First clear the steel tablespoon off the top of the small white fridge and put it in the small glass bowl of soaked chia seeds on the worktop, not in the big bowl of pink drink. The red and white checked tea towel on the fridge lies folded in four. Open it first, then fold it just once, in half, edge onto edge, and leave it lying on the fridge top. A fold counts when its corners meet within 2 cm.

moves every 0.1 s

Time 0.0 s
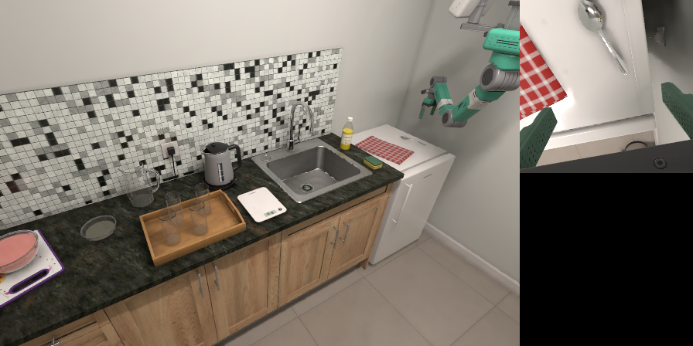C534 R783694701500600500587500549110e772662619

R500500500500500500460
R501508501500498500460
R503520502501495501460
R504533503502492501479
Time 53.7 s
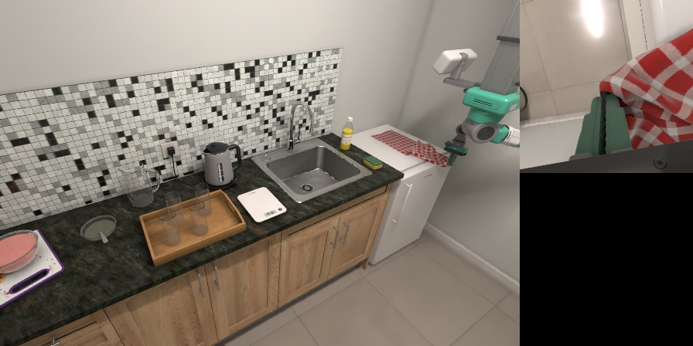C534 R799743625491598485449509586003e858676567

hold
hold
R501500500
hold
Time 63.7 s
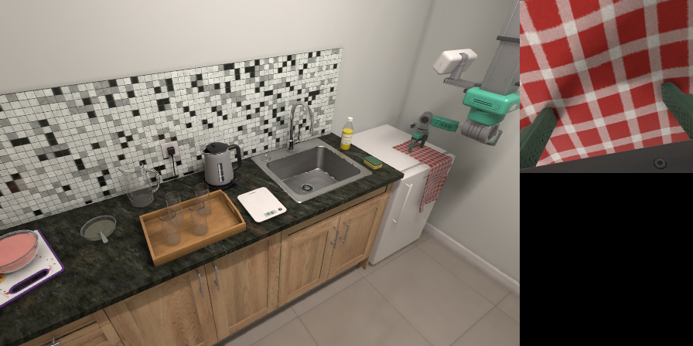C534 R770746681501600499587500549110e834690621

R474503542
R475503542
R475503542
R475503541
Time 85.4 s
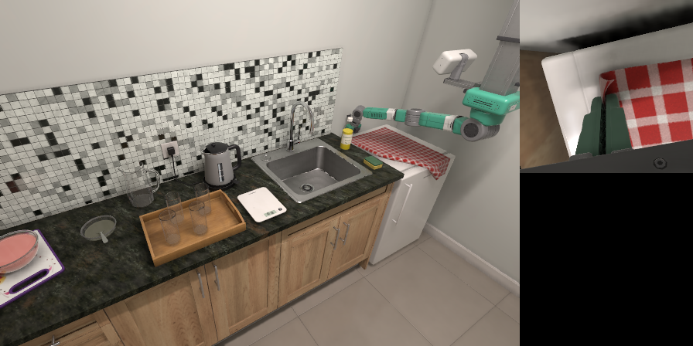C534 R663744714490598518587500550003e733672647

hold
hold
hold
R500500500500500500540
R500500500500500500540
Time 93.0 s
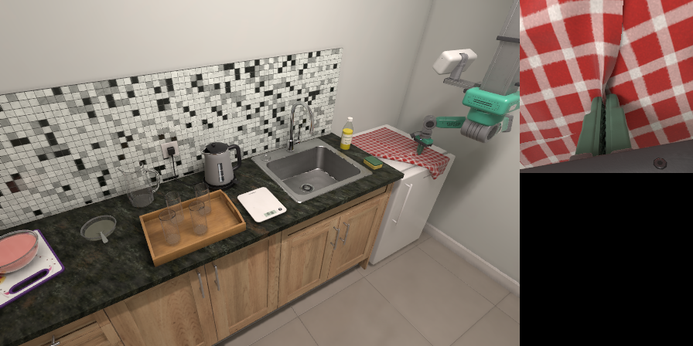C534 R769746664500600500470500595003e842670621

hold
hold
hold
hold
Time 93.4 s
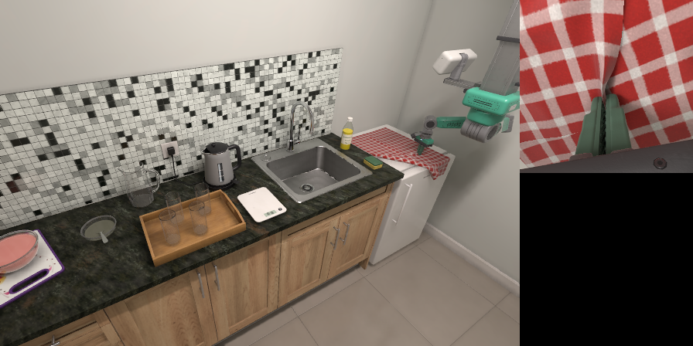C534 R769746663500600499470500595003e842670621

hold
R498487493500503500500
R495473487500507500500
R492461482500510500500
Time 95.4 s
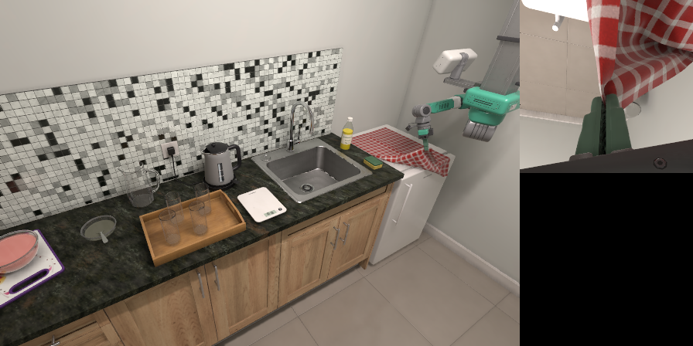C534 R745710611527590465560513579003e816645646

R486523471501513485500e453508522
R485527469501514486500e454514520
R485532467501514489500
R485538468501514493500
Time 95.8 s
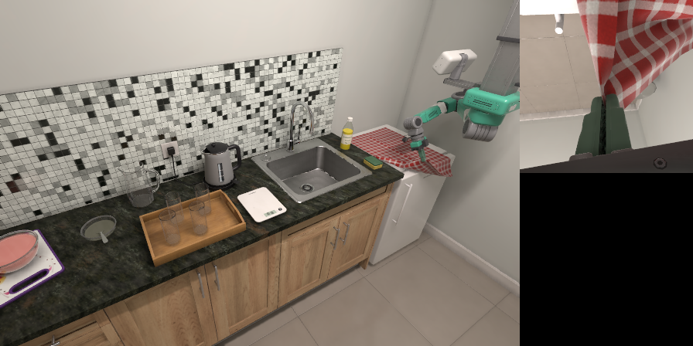C534 R739722598536584460575499566003e797650654

R486542470501514497500
R488543474501513500500
R490541478502511502500
R492533483502509503500
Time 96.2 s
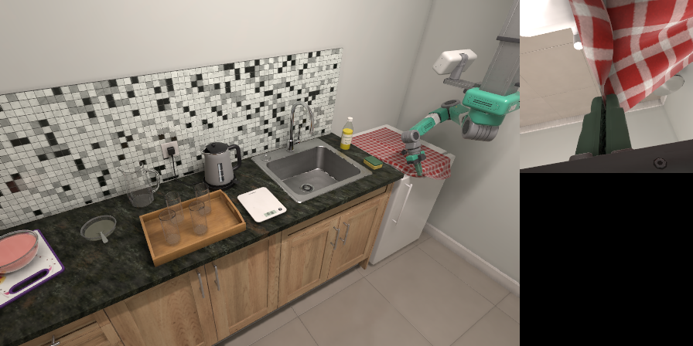C534 R735739588529585456585498552003e790664656

R493523487502506503500
R496512493501503502500
hold
hold
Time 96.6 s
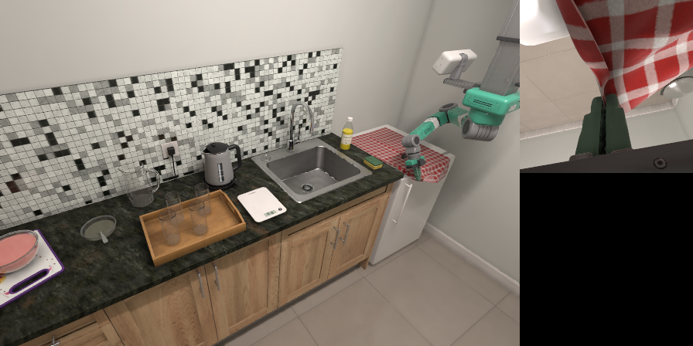C534 R733744585526586455587499549003e789669655

hold
R500500500
hold
R500500500500500500540
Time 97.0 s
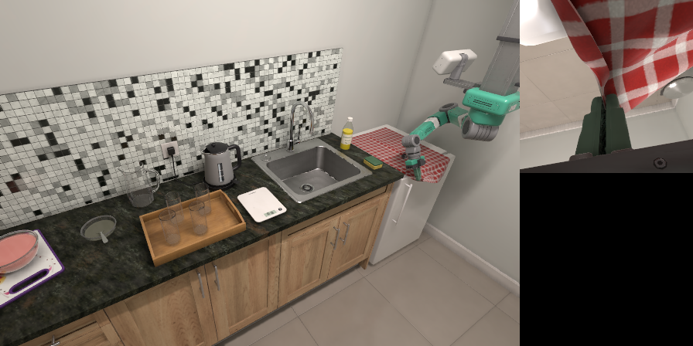C534 R733744586526586455587499549003e789669655

R500500500500501500540
R500500500500501500540
R500500500500500500529
R500500500
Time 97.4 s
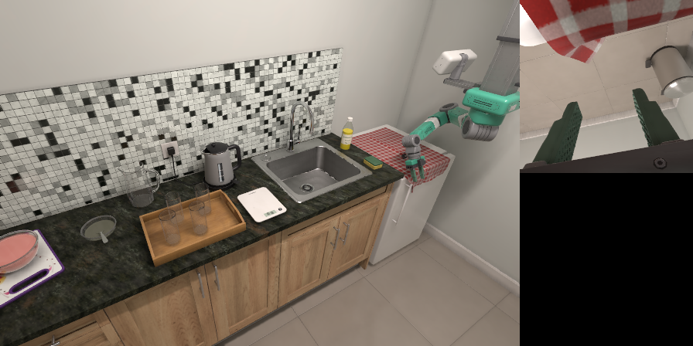C534 R733744586526586455588499548054e789669655

hold
hold
R500491500
R500478501500500500540e501484502
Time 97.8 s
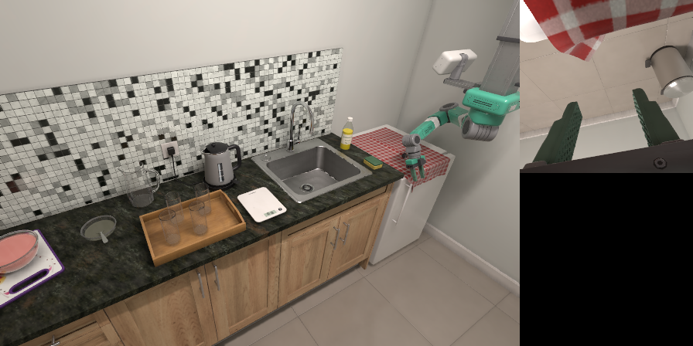C534 R733741585525586455587499548064e789668655

R498468505501500501540
R494467511503500501525
R488472522506500503500
R481479536509500505500
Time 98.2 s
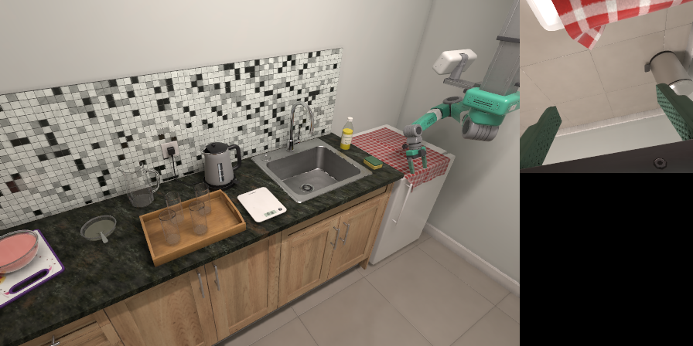C534 R730729592523589461587499549100e790659656

R476485546511500507500
R474488549512499507500e499479500
R474489549513499507500e498479500
R473488550513500508500e497480499
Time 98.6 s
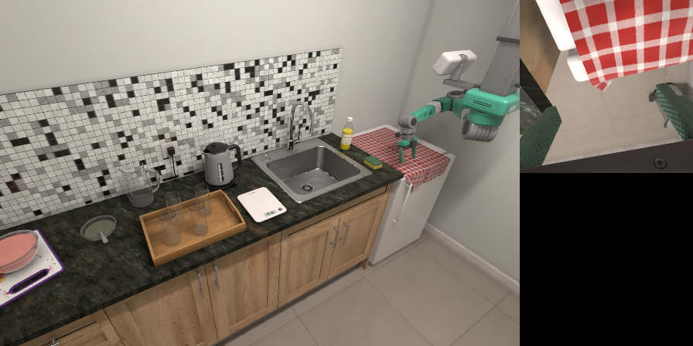C534 R720724611514596476587499549100e790650656

R474488549513500508500e498482499
R474489549513500508500e497484499
R476490544512499507500
R480490539510500506500
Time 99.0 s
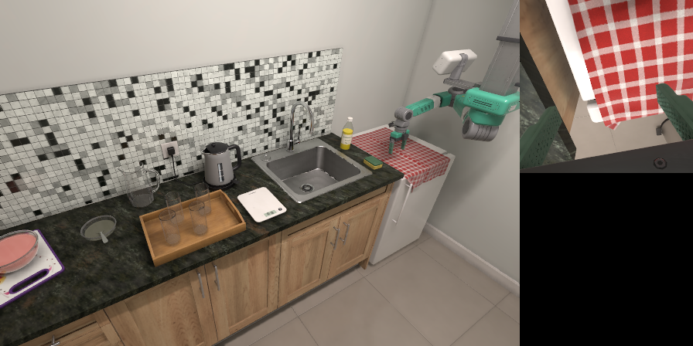C534 R710719630504600493587500550100e790644656

R485493529508500505500
R489495520506500504500
R493497511
hold
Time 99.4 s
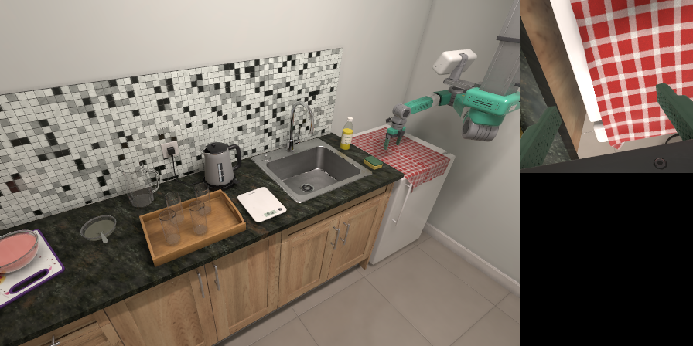C534 R706717638500600499587500550100e789642656

R500500501501500500500
hold
hold
R497512506500500500460
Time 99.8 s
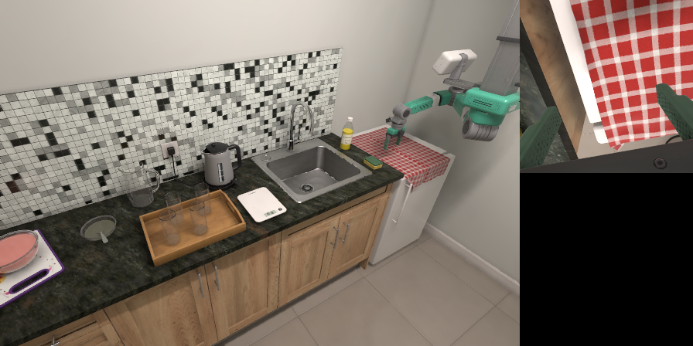C534 R706717638500600500587500550100e789642656

R494525512500500500460e494513503
R491536518500501500460e490519504
R489539521500501500469e488521503
R490539520e489523503
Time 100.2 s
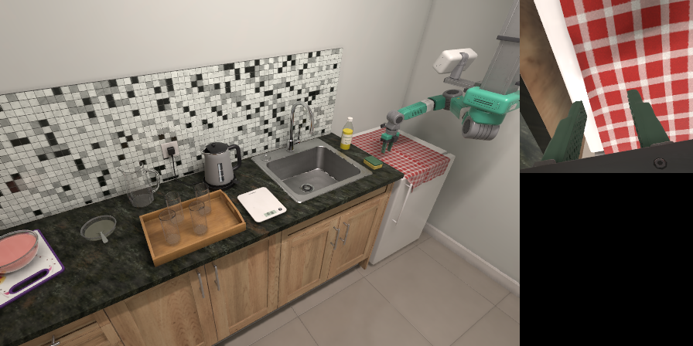C534 R702732645500600500587500549044e785649657

R492535516
R495527510
R497525506
R498520502
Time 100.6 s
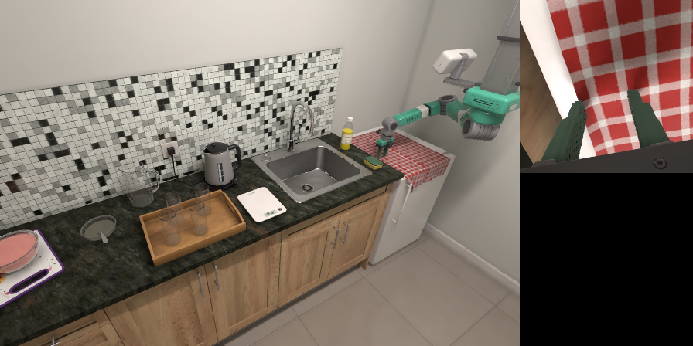C534 R700743649500600500587500549044e782657658

R500517501
R500510500
hold
hold
R500501500500501500500
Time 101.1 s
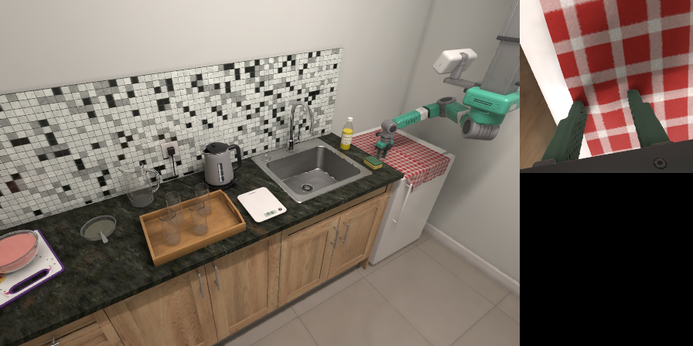C534 R700746649500600500587500549044e782660657

Re498496501
hold
hold
hold
hold
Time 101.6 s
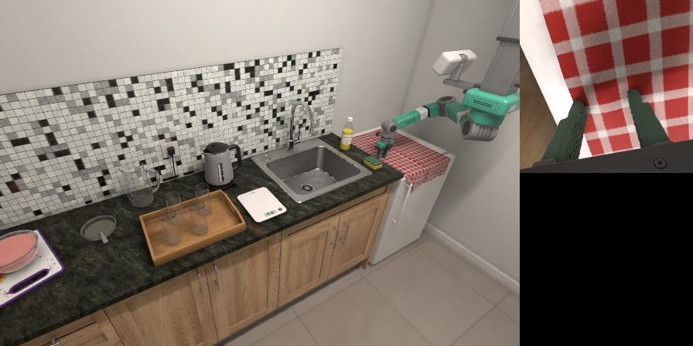C534 R700747649500600500588500548044e781659658

R500502500
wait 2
R500501500500500500492
R500501501
R500501501500500500490
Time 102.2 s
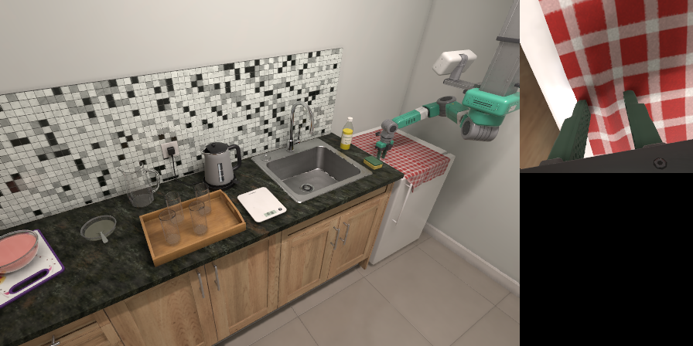C534 R700747649499600500587501548029e781659658

R501501500
R501502499500500499492
R500502500
R500501500500500500493
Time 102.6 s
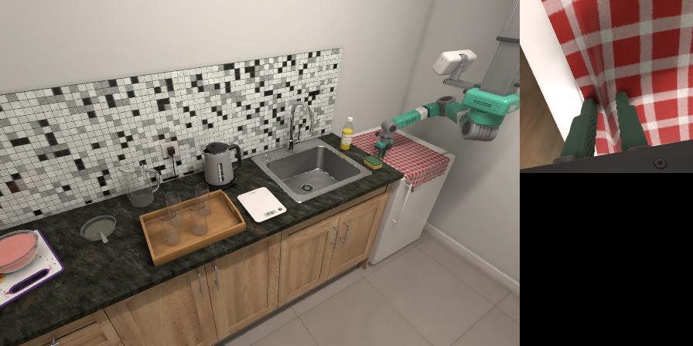C534 R700747649500600500587500549015e781659658

hold
R501502499500500500494
R501502500
R501501500500500499495
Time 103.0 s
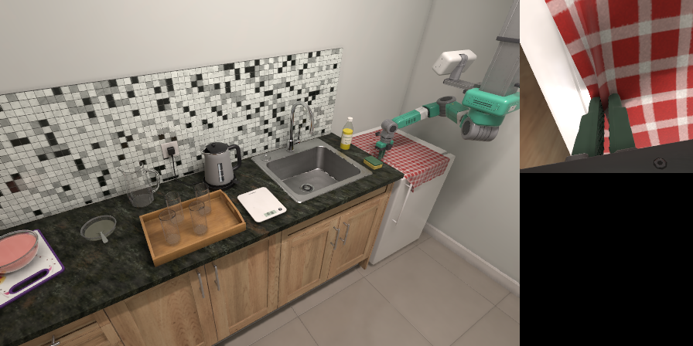C534 R700747649500600500587501549003e781659658

R501501499
hold
R501502499
R501502499500500500500
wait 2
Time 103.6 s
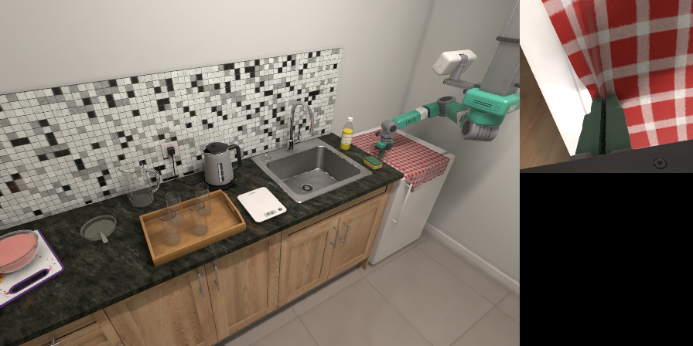C534 R700747649500600500587500549003e781659658

R506488502
R512475505
R518463509
R519458510e524473495
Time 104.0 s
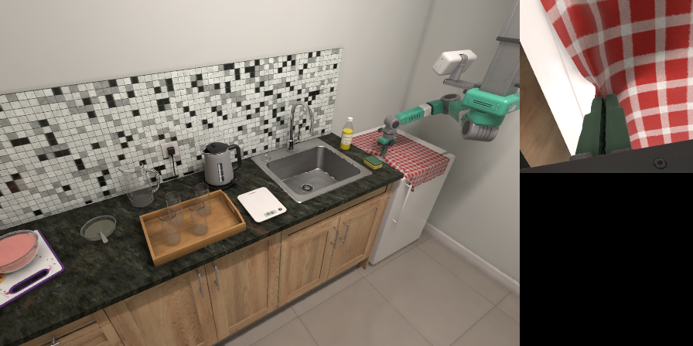C534 R704738651500600500587500549002e787654657

R521454511e525469494
R523455512e525472492
R525457514500501500500e528472489
R528461515
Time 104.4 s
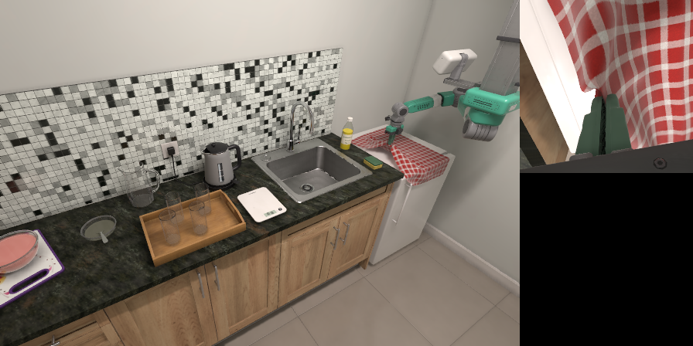C534 R713720656499600500588500548002e798642654

R532462516
R534464519
R535467520
R536470520e528484482
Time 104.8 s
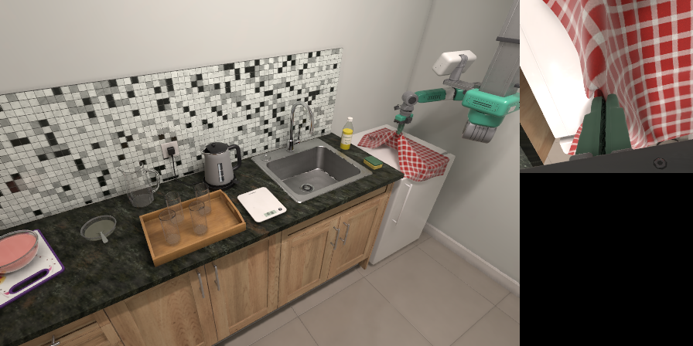C534 R726705663499600500588501548002e811635647

R539477521e528487481
R542485522e528494481
R543499523e527502482
R542512523
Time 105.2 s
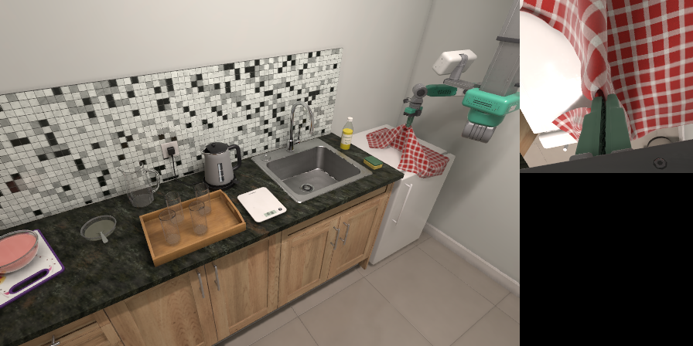C534 R743699672499600500588501548002e823633639

R540524521
R537529520
R535533519e515518491
R533535518e514517491
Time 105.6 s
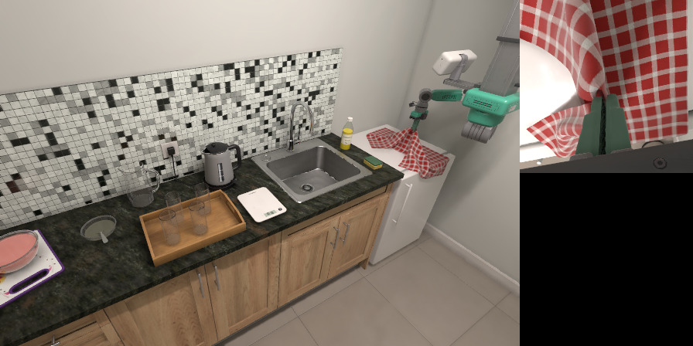C534 R758710680499600500588501548002e831640634

R531537516e512518492
R530540515e508522495
R527541515e505523497
R525542514e506523496
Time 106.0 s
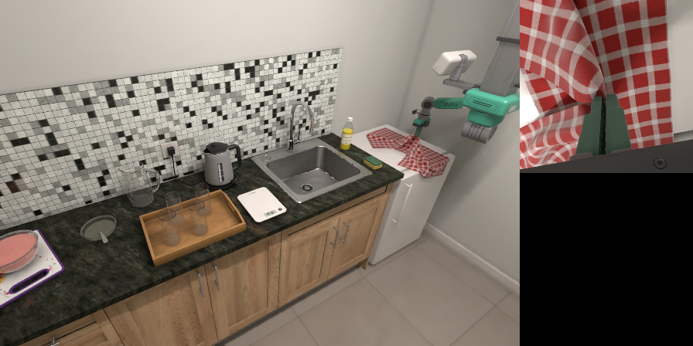C534 R771726687500600500588500548002e835648632

R522541512e504523499
R520539510e501521499
R515532508
R511521506
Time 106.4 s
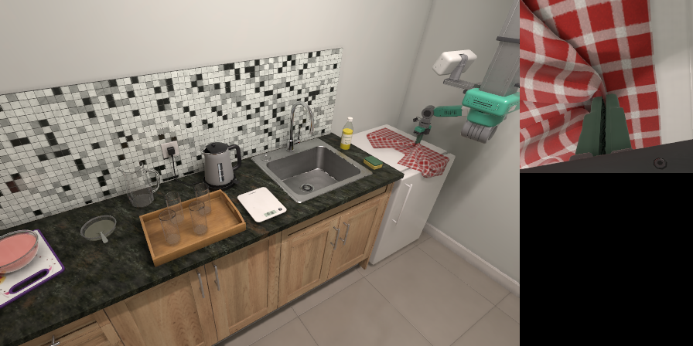C534 R778741691500600500588500548002e836657631

R506512503
R502504501500501499500
hold
hold
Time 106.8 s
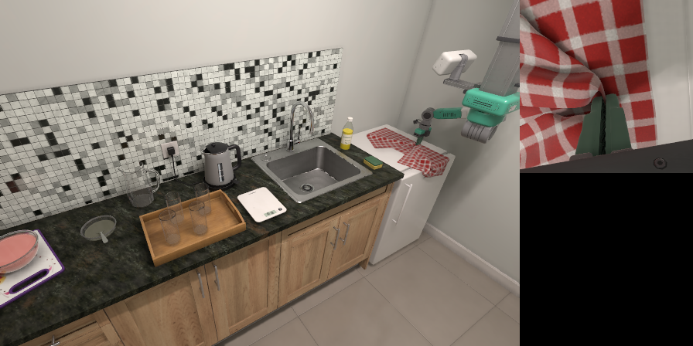C534 R780744692500600500588500547002e836659631

hold
R500500500500500500540
R500500500500500500540
R500500500500500500540
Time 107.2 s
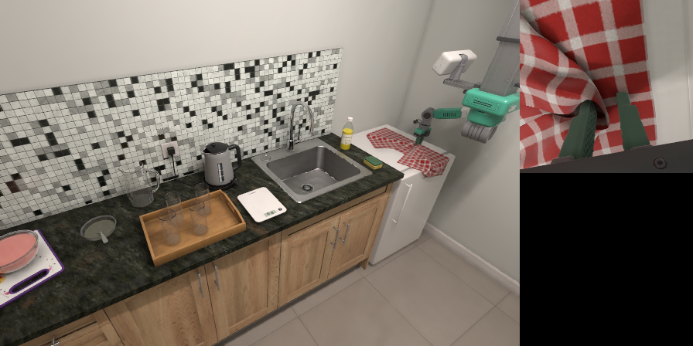C534 R780744692500600500588500547034e836659631

R500500500500500500520
hold
hold
R500493500
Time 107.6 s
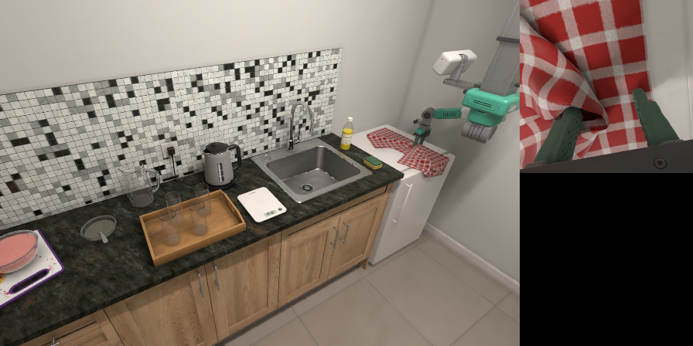C534 R780744692500600500588500547054e836659631

R500480500
R496469500500498500540
R490466499500494500540
R482472498500490500526e494483506
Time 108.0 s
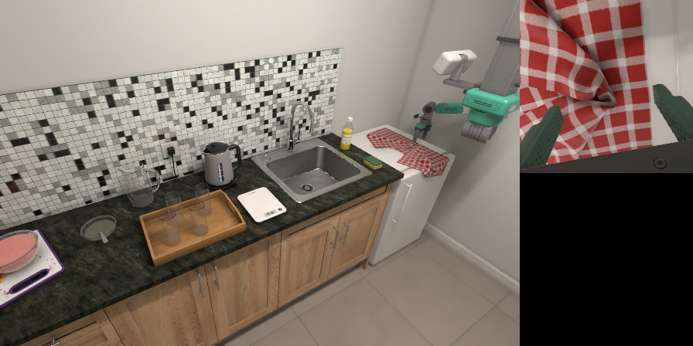C534 R778732691500600500586500552101e836654631

R474480498500486500500e489486511
R469486497500483500500e486491513
R466491497500481500500e483496515
R467493496500481500500e484499514
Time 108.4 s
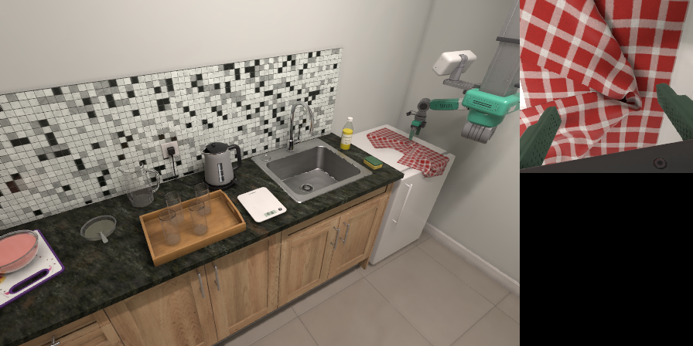C534 R765727690501600500571499570101e831650636

R467491497500481501500e483497514
R467492497500481501500e482496514
R467494497499481500500
R466492497500481500500
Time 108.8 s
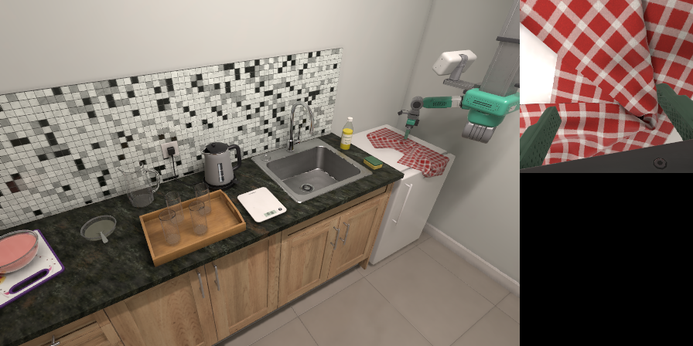C534 R752724689500600500550500587101e824649641

R466492497500481500500
R467492497500482500500
R467492497500482500500e477495513
R467492497500482500500
